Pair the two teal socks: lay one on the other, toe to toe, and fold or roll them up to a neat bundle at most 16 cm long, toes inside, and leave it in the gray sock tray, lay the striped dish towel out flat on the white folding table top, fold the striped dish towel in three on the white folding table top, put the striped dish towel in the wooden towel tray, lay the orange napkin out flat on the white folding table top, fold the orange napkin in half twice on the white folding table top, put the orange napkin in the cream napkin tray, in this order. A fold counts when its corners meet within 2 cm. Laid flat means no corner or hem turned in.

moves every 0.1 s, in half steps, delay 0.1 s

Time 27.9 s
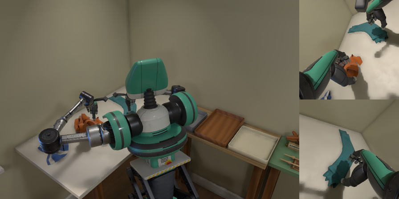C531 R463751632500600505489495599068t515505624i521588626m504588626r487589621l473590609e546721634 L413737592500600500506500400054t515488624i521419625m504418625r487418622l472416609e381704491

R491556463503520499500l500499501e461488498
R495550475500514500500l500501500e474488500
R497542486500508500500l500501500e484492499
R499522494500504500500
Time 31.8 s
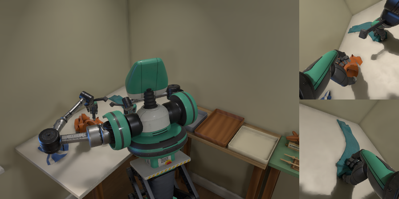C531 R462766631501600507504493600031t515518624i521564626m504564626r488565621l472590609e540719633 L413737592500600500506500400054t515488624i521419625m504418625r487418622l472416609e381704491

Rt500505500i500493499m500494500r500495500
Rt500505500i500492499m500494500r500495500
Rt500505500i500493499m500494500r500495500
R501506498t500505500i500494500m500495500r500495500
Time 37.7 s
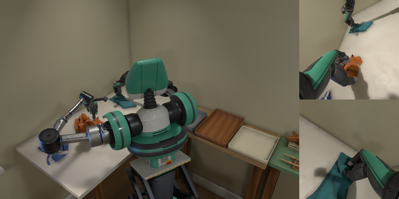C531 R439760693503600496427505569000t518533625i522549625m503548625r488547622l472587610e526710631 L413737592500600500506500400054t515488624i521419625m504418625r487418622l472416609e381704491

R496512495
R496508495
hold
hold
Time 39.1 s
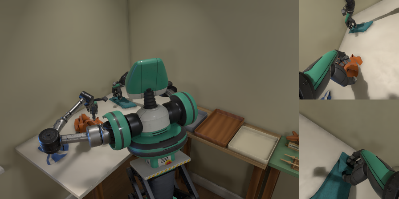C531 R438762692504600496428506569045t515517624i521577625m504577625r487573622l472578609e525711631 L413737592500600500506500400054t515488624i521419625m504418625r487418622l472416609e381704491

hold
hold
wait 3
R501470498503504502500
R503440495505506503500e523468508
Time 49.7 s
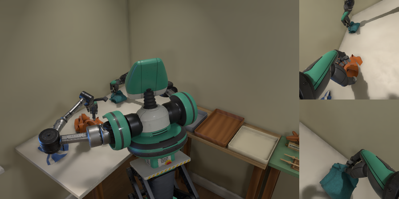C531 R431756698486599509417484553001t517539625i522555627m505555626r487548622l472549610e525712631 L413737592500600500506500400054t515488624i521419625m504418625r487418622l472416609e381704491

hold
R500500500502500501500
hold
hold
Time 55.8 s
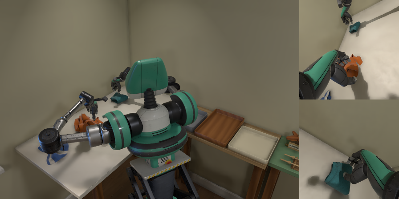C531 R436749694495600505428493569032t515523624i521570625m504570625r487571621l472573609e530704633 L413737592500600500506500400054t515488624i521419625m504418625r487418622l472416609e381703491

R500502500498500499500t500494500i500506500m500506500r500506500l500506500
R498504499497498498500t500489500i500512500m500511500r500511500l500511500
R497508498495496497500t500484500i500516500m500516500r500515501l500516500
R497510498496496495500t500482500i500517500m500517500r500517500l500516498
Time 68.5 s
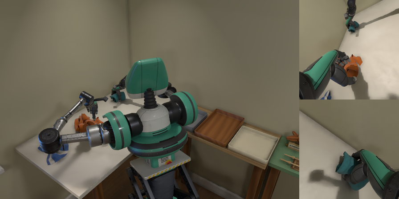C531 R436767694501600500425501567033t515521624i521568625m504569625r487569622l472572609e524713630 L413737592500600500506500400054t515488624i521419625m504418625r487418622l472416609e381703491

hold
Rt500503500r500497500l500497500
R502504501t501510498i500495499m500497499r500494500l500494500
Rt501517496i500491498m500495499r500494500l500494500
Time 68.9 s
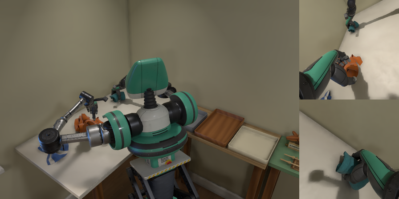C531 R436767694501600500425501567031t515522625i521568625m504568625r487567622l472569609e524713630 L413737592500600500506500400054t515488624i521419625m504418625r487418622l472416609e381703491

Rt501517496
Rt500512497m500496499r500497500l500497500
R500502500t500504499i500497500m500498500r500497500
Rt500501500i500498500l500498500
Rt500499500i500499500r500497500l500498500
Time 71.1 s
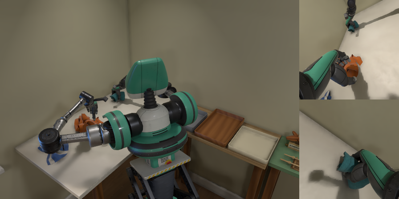C531 R436766694501600500425501567020t515528625i521563625m504562626r487557622l473559610e524712630 L413737592500600500506500400054t515488624i521419625m504418625r487418622l472416609e381703491

R513434492502504501500
R525434487500508500500
R533440483498510499500
R546446477498512499500
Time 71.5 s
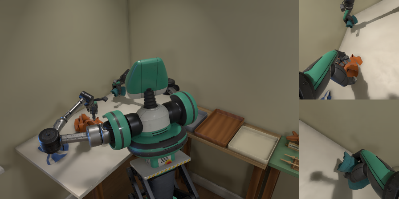C531 R440752692500600501429500570020t515527625i521563625m504562626r487557622l473559610e533706634 L413737592500600500506500400054t515488624i521419625m504418625r487418622l472416609e381703491

R558450473500514500500
R567456470500514500500e578474508
R570462469498512499500
R568472468498512499500
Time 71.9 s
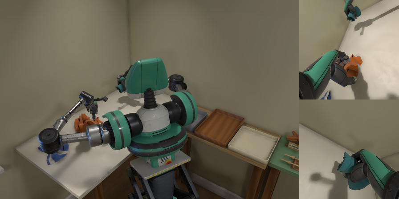C531 R451743687500600501435499576020t515527625i521563625m504562626r487557622l473559610e546702635 L413737592500600500506500400054t515488624i521419625m504418625r487418622l472416609e381703491

R566478469498514499500
R566482469498518499500
R566484469498520499500
R566488469498520499500
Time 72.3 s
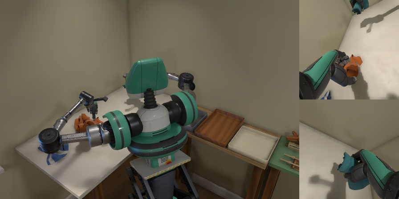C531 R465737680500600501444499583020t515527625i521563625m504562626r487557622l473559610e561700634 L413737592500600500506500400054t515488624i521419625m504418625r487418622l472416609e381703491

R567490470498518499500l500499500e557490485
R569490471498518499500
R570490469498520499500
R570490469498520499500
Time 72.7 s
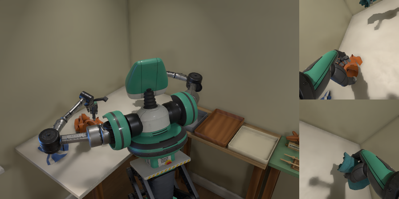C531 R480735674500600501456499590020t515527625i521563625m504562626r487557622l472558610e574699631 L413737592500600500506500400054t515488624i521419625m504418625r487418622l472416609e381704491

R570494469498520499500
R566496471498518499500
R560498474498516499500
R548498481498512499500
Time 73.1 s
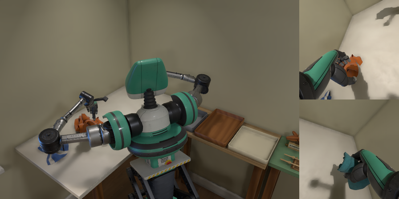C531 R496733666500600501471499596020t515527625i521563625m504562626r487557622l472558610e588699624 L413737592500600500506500400054t515488624i521419625m504418625r487418622l472416609e381704491

R535500487498508499500
R517500492498504499500
R505500496498502499500
hold
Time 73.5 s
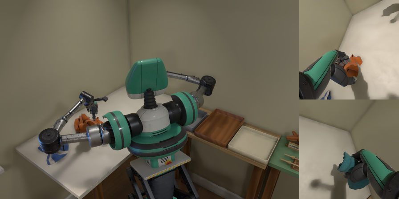C531 R502733664500600501476499597020t515527625i521563625m504562626r487557622l472558610e592700622 L413737592500600500506500400054t515488624i521419625m504418625r487418622l472416609e381704491

hold
hold
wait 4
R502498501
R503498502 B500500502
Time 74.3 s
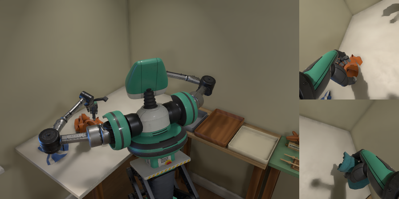C531 R503734664500600500476500597020t515527625i521563625m504562626r487557622l472558610e591700622 L413737592500600500506500400054t515488624i521419625m504418625r487418622l472416609e381704491

R508500503500502500500 B499500504
R509500504500504500500 B498500505
R514498504500504500500 B497500507
R517498506500504500500 B496500510
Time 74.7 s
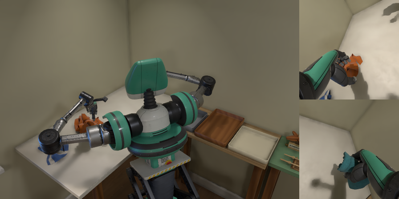C531 R503734664500600500477500597020t515527625i521563625m504562626r487557622l472558610e591700622 L412737591500600500507500400054t515488624i521419625m504418625r487418622l472416609e382704490

R522500507500504500500 B496500512
R523500508500506500500 B495500513
R527498510500506500500 B494500515
R530498512500506500500 B494500517
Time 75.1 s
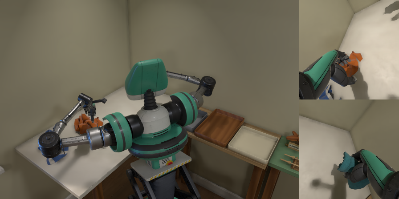C531 R503734664500600500477500597020t515527625i521563625m504562626r487557622l472558610e591701621 L411737585500600500511500401054t515488624i521419625m504418625r487418622l472416609e384704481

R533498512501508498500 B494500518
R533500515501508498500 B493500519
R536500514500508500500 B492500521
R537498512500510500500 B492500522
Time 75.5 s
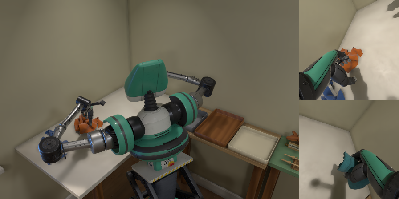C531 R503734664501600500477500597020t515527625i521563625m504562626r487557622l472558610e591701620 L408737577500600500517500401054t515488624i521419625m504418625r487418622l472416609e388704471

R539498513500510500500 B492501523
R540498516500510500500 B492501523
R540500516500510500500 B492500523
R541500517500510500500 B491500524
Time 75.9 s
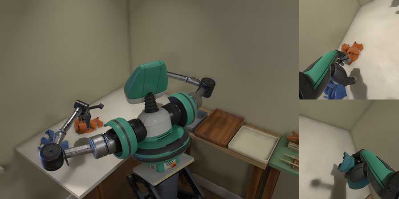C531 R503733664500600500477500597020t515527625i521563625m504562626r487557622l472558610e590702619 L406737568500600500523500403054t515488624i521419625m504418625r487418622l472416609e392704463

R543500518500510500500 B491500524
R542498516501510498500 B491500524
R542498516501508498500 B492500524
R540500516500508500500 B492500523
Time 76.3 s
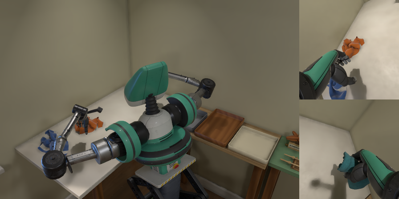C531 R503733664501600500477500597020t515527625i521563625m504562626r487557622l472558610e590703617 L405737555500600500531500405054t515488624i521419625m504418625r487418622l472416609e400704448

R538500515500510500500 B492500522
R538500515500510500500 B492500522
R536498514500508500500 B492500521
R533498515500508500500 B493500520
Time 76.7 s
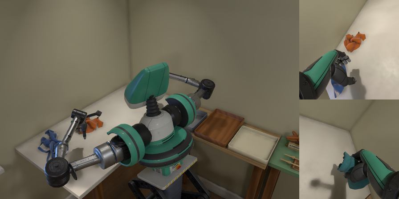C531 R503733664500600500477500597020t515527625i521563625m504562626r487557622l472558610e589703616 L404737545500600500537500407054t515488624i521419625m504418625r487418622l472416609e406704438

R532500513500508500500 B494500518
R528500511500506500500 B494500517
R526500512500506500500 B494500515
R523498508500506500500 B495500513
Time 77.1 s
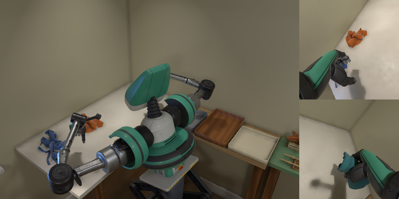C531 R503734664500600500477500597020t515527625i521563625m504562626r487557622l472558610e589704615 L404737538500600500541500409054t515488624i521419625m504418625r487418622l472416609e411704432

R521498509 B496501512
R515500507500504500500 B496501510
R511500505 B497500508
R511498502500502500500 B498500506
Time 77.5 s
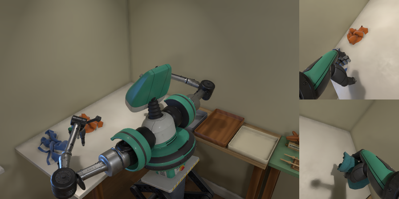C531 R503733664500600500477500597020t515527625i521563625m504562626r487557622l472558610e589704614 L404737532500600500545500411054t515488624i521419625m504418625r487418622l472416609e415704427

R508500503 B499500504
R501500503
R501500503
R502498504 B500502500
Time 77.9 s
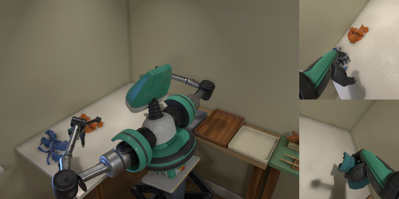C531 R503733664500600500476500597020t515527625i521563625m504562626r487557622l472558610e588704614 L405737530500600500546500411054t515488624i521419625m504418625r487418622l472416609e416704425

R506498506 B500505500
R506498509 B500507500
R510498511 B500508500
R512498515e503508499 B500510500
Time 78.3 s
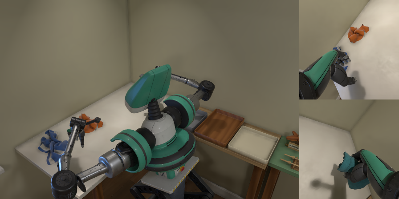C531 R502734664500600500476500597020t515527625i521563625m504562626r487557622l472558610e588704612 L403737529500600500546500411054t515488624i521419625m504418625r487418622l472416609e415704424

R514500519 Le501494498 B500511500
R516500520e504504498 B500512500
R519498519 B500514500
R519500522 B500515500
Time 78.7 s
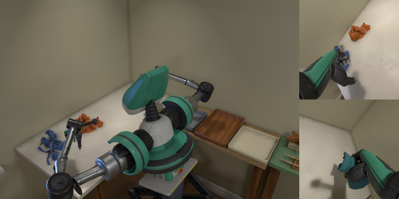C531 R502733664500600500476500597020t515527625i521563625m504562626r487557622l472558610e586704608 L400737526500600500546500411054t515488624i521419625m504418625r487418622l472416609e412703420

R516496523 B500515500
R520500525 B500516500
R521500526 B500516500
R520498525 B500516500
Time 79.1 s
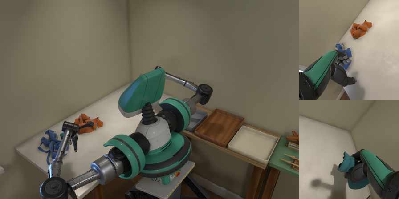C531 R502734664500600500476500597020t515527625i521563625m504562626r487557622l472558610e583705602 L396737520500600500546500411054t515488624i521419625m504418625r487418622l472416609e408704415

R518498524 B500516500
R519498522 B500516500
R519498522 B500515500
R517500521 B500514500
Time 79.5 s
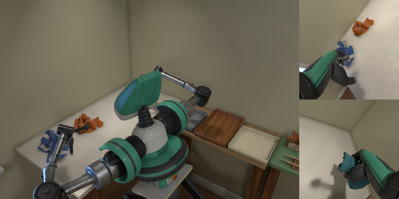C531 R502733664500600500476500597020t515527625i521563625m504562626r487557622l472558610e579705596 L392737515500600500546500411054t515488624i521419625m504418625r487418622l472416609e404704409

R516500520 B500513500
R514500519 B500511500
R514500516 B500510500
R511500512 B500508500
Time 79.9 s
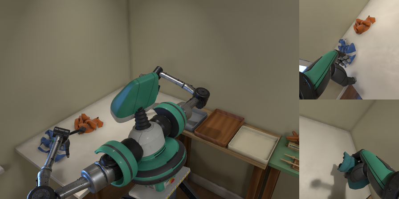C531 R502733664500600500476500597020t515527625i521563625m504562626r487557622l472558610e575705590 L388737510500600500546500411054t515488624i521419625m504418625r487418622l472416609e400704404

R508500510 B500507500
R505500508 B500505500
R502500504
hold
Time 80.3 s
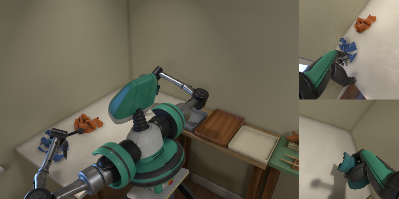C531 R502733664500600500476500597020t515527625i521563625m504562626r487557622l472558610e574705589 L387737508500600500546500411054t515488624i521419625m504418625r487418622l472416609e398704402

hold
R523500494500508500500
R547500483500516500500
R571500472500522500500
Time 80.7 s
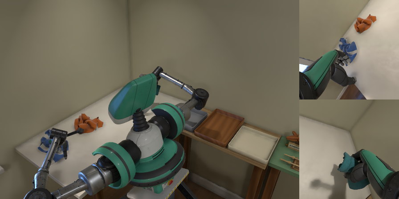C531 R504734664500600500478500598020t515527625i521563625m504562626r487557622l472558610e575705588 L387737508500600500546500411054t515488624i521419625m504418625r487418622l472416609e398704402

R584502466500528500500
R587504466500532500500
R582506465498532499500e536510447
R578506465498530499500
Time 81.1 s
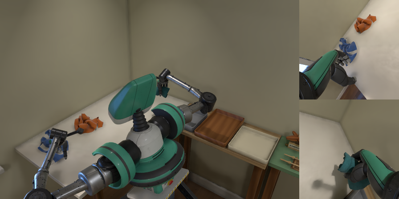C531 R523734656500600501501499600020t515527625i521563625m504562626r487557622l472558610e586706574 L387737508500600500546500411054t515488624i521419625m504418625r487418622l472416609e398704402

R573506464500530500500
R569510464498532499500
R562510464498532499500e518506457
R556510462498532499500
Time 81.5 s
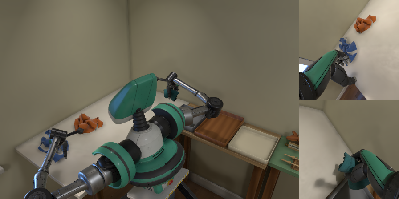C531 R537736649500600500521500598020t514527625i521563625m504562626r487557622l472558610e591707565 L387737508500600500546500411054t515488624i521419625m504418625r487418622l472416609e398703402

R551512462498530499500
R547514461500530500500
R547518461500532500500e511506462
R544520462498532499500
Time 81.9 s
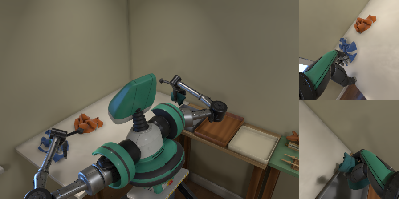C531 R548739641500600500543500590020t514527625i521563625m504562626r487557622l472558610e594708555 L387737508500600500546500411054t515488624i521419625m504418625r487418622l472416609e398704402

R540522464498532499500
R533522467498528499500
R527520470500526500500
R520516477500520500500
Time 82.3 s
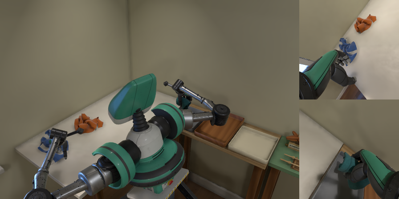C531 R557744633500600500563500578020t514527625i521563625m504562626r487557622l472558610e596708548 L387737508500600500546500411054t515488624i521419625m504418625r487418622l472416609e398704402

R513512484498514499500
R507506493498508499500
hold
hold
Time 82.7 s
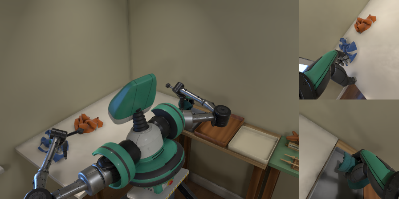C531 R560746629500600500571500570020t514527625i521563625m504562626r487557622l472558610e596708546 L387737508500600500546500411054t515488624i521419625m504418625r487418622l472416609e398704402

hold
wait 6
R505520496e501508491
R507542493
R506550494499500502500
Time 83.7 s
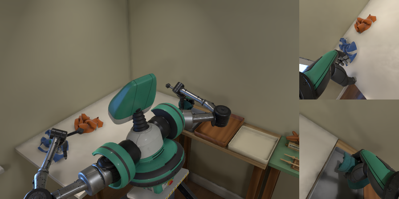C531 R561748629501600500571500570020t514527625i521563625m504562626r487557622l472558610e596709545 L387737508500600500546500411054t515488624i521419625m504418625r487418622l472416609e398704402

R508548495
R508548495
R506544494
R503526495e500508493
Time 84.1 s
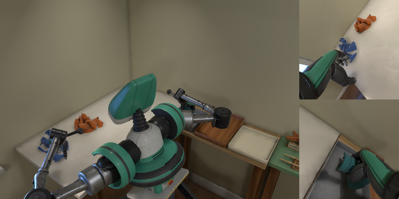C531 R562759628500600499571501570020t514528625i521563625m504562625r487557622l472558610e597709542 L387737508500600500546500411054t515488624i521419625m504418625r487418622l472416609e398704402

R501508498
R500500500
hold
hold
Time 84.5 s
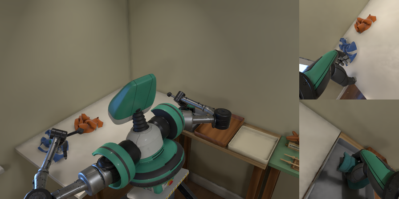C531 R563762628500600499571501570020t514528625i521563625m504562625r487557622l472558610e597710542 L387737508500600500546500411054t515488624i521419625m504418625r487418622l472416609e398704402

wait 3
R500502500
R501504498
R501508498
R500508500
